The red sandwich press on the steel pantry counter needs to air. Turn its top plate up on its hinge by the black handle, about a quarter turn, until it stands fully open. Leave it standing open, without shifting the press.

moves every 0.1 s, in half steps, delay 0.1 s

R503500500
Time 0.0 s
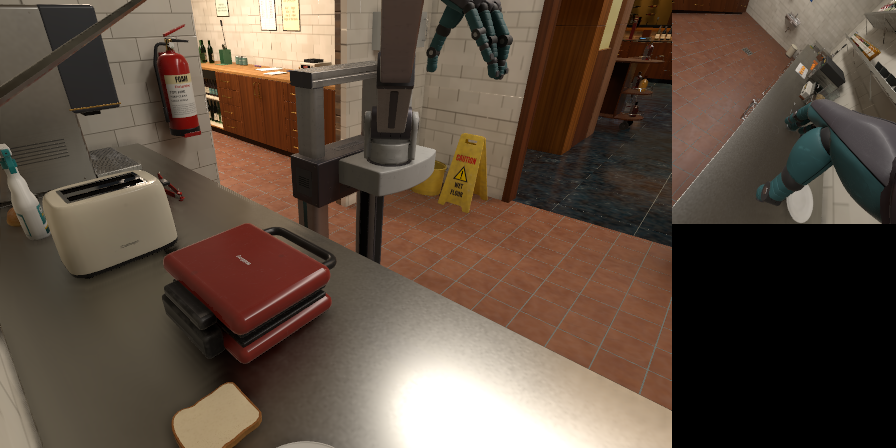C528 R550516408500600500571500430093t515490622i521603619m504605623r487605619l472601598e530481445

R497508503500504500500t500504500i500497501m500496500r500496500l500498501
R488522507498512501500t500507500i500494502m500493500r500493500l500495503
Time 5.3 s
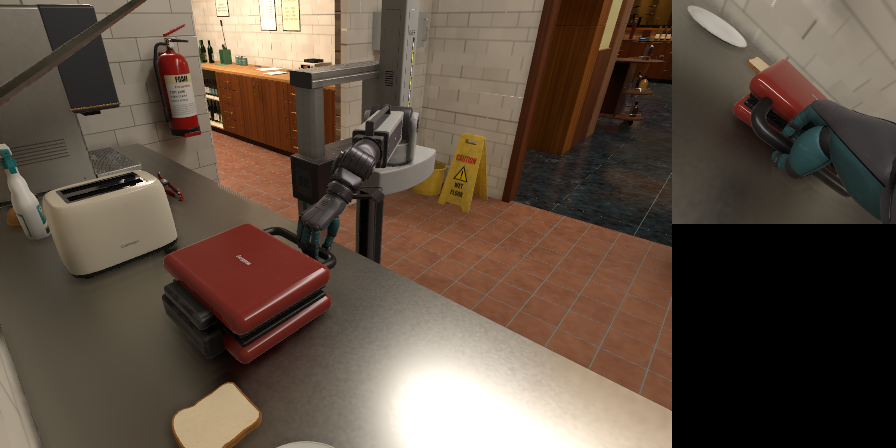C528 R490620437487598486431481430010t515536622i521563623m504560623r487563619l472565608e520577490

R500450497497500505500i499495499
R498436494494500505500m500497499
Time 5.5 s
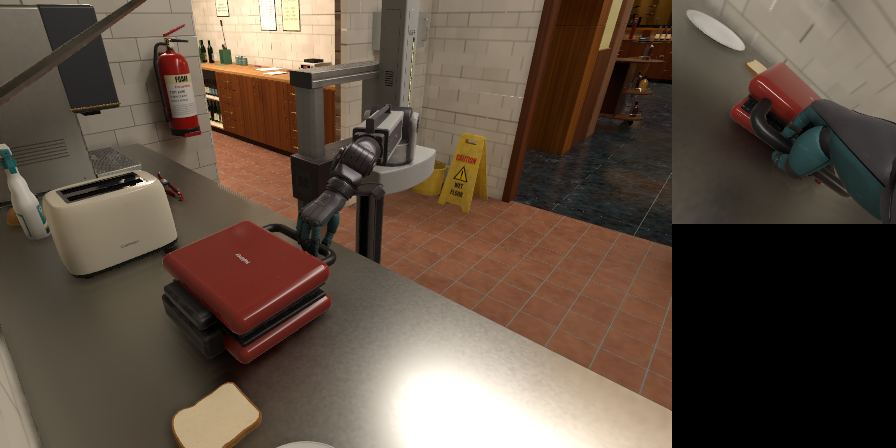C528 R489616436486598485431479430009t515536622i521562623m504559623r487562619l472565608e520575490

R494422492492500506500i500494499l500497500
R488408489492500509500
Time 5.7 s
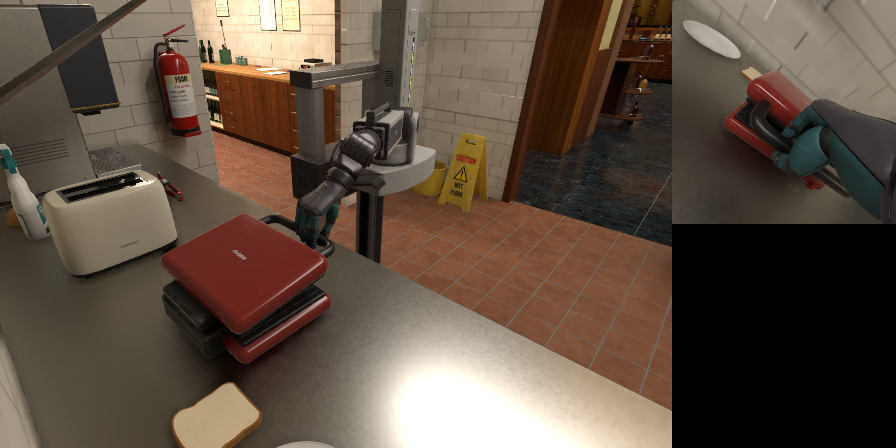C528 R488609436484597483432477431008t515537621i521563623m504559623r487562619l472565608e520571490

R483402483490500510500l501496500
R478400476489500512500
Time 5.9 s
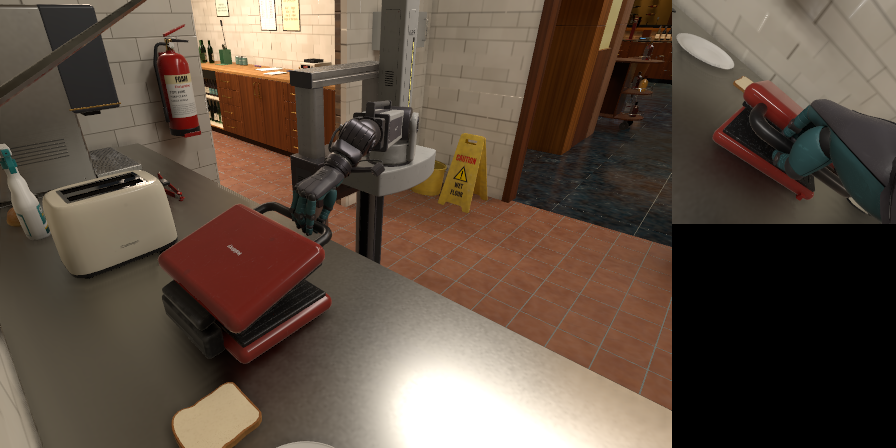C528 R486599434481596480433473431009t515537621i521563623m504559623r487562619l472564608e520564489

R472400469489502512500m501496498l501494499
R466404461490502510500
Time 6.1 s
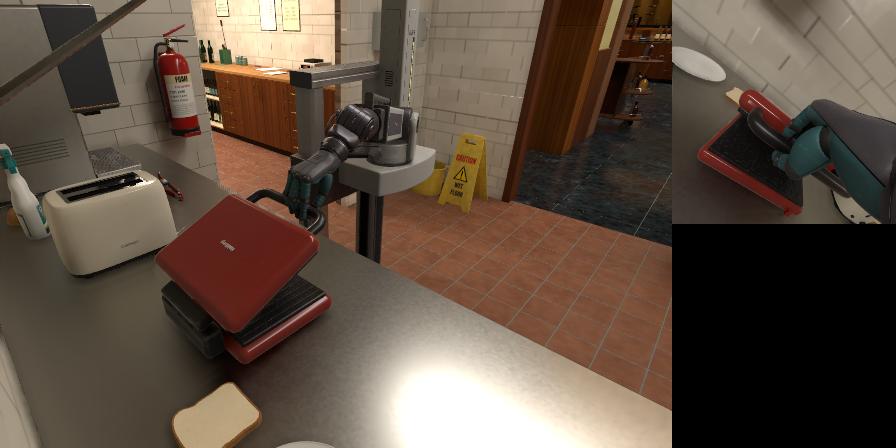C528 R483588431478595476434468432010t515536621i521563623m504559623r487562619l473564608e518557488

R462410456490500510500
R458414454489500512500t501512496i500496499m500497499r501500500l500499500
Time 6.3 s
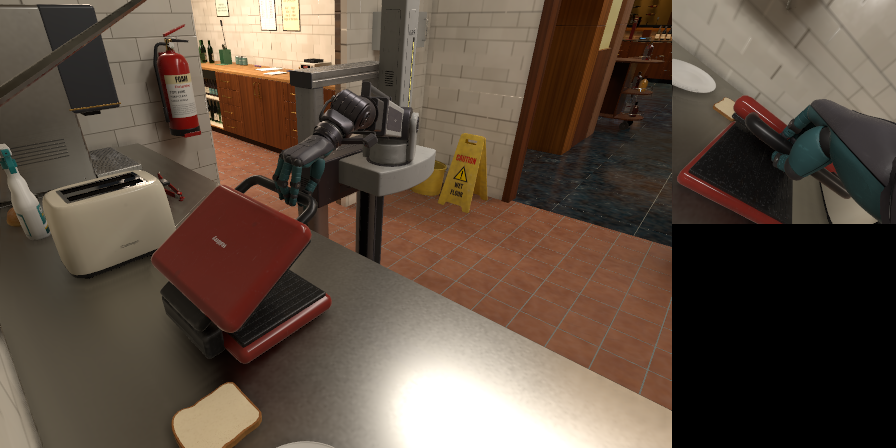C528 R479578426475593474435464433010t515535622i521561623m504558623r487562619l472562608e516551484

R454418450489502512500
R449422446489502512500
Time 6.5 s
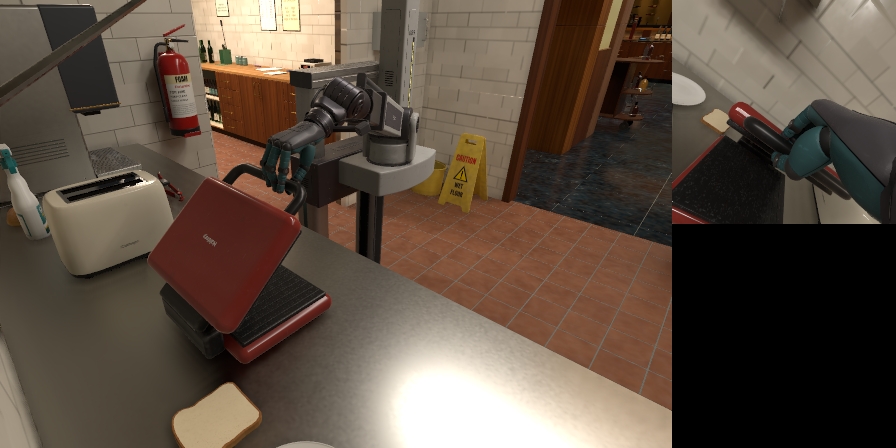C528 R474570421471591470436459435010t515535622i521561623m504559623r488562619l472563608e512545480

R444428443489500512500
R441436440489500512500
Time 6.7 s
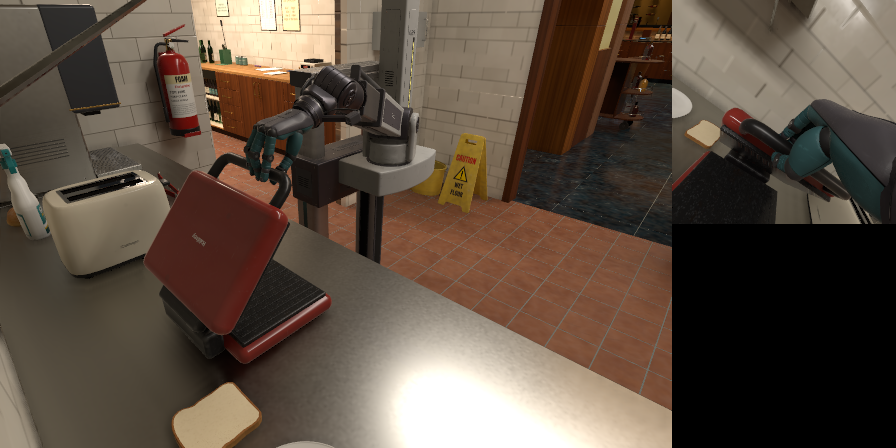C528 R467562415468589467438454436011t515534622i521562623m504559623r488563619l472563608e508539475

R437444438489502512500
R435452435489502512500
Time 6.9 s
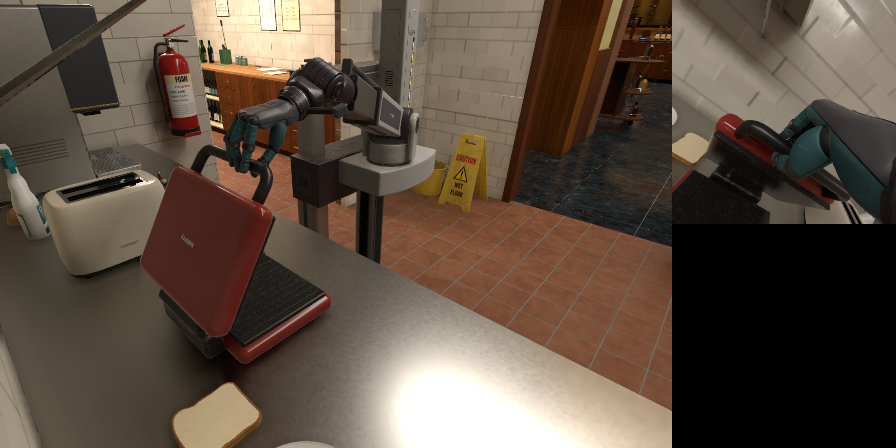C528 R460556408465587464439450438011t515534622i521562623m504559623r488563619l472563608e503535469

R432460432489500512500
R432468429489500512500
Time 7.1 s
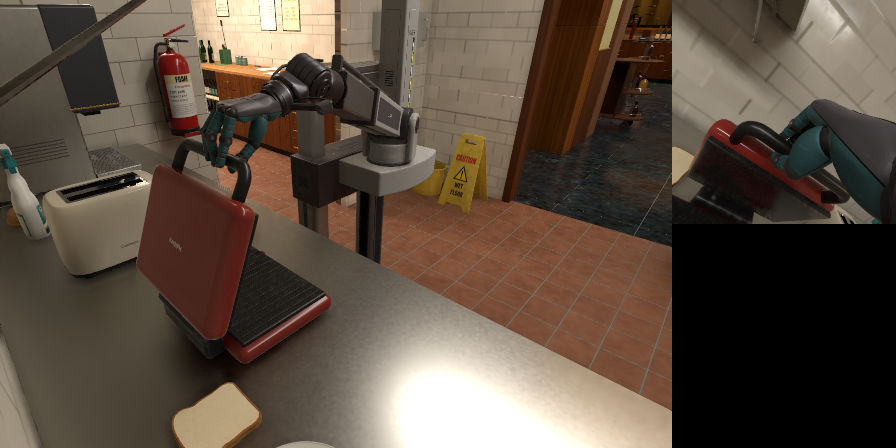C528 R453551400462584461441446440011t516534622i521562623m504559623r488563619l472563608e497533462

R436478431489500512500
R440484435488500510500t502514495l500498500
